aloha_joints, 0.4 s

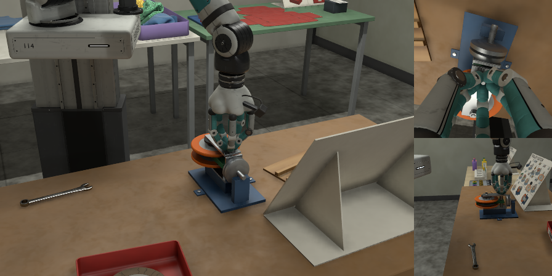R joints -54 46 92 0 41 161, 405 469 132, 0 0 -100, -30 -95 0, 9, tips 0 -11 146, 11 -4 147, 7 11 147, -8 10 147, -11 -4 147. Torso joints 861. Camera 1439 381 664, -89 3 -45, 3 100 1
[-0.934, 0.809, 1.613, 0.005, 0.714, 2.806, 0.05, 0.000, -0.011, 0.146, 0.011, -0.004, 0.147, 0.007, 0.011, 0.147, -0.008, 0.010, 0.147, -0.011, -0.004, 0.147, 0.861]

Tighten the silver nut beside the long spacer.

[-0.934, 0.809, 1.613, 0.005, 0.714, 2.803, 0.01, 0.000, -0.011, 0.145, 0.009, -0.002, 0.144, 0.005, 0.008, 0.144, -0.006, 0.008, 0.144, -0.009, -0.002, 0.145, 0.861]
